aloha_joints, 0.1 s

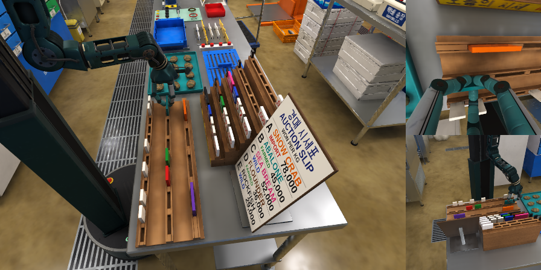R joints 7 -16 104 18 -63 129, 314 -26 856, -8 -19 -98, -79 -59 18, 10, tips 0 -13 152, 8 5 154, -15 9 153. Torso joints 843. Base. Camera 115 -682 1411, 31 58 -75, 87 -49 -3
[0.117, -0.286, 1.817, 0.320, -1.100, 2.257, 0.07, 0.000, -0.013, 0.152, 0.008, 0.005, 0.154, -0.015, 0.009, 0.153, 0.843, 0.000, 0.000, 0.000]

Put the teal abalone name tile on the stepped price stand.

[0.115, -0.295, 1.858, 0.314, -1.130, 2.270, 0.00, 0.000, 0.000, 0.145, -0.009, -0.005, 0.141, 0.003, -0.002, 0.142, 0.843, 0.000, 0.000, 0.000]
